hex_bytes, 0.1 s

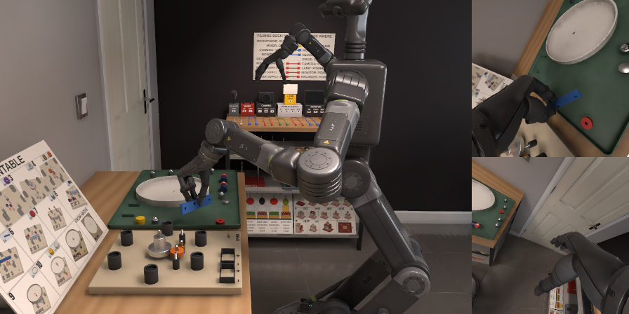R 151 170 1711, 0 100 0, -97 0 24, 96, tips 15 -12 123, 21 106 124, 4 106 125, -13 107 122, -28 104 102. L -109 444 1071, 4 99 -15, 88 -11 -45, 3, tips 15 -37 124, 25 -54 126, 7 -55 125, -10 -42 56, -22 -41 51. Base. Camera 524, 0 28 96, 100 -1 0

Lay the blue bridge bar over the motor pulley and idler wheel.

80080480180080080000080080080080080080080080080080080080080080080080371E7CD7CA84775FFFF800800800800800800800800800800800800800800800800800800
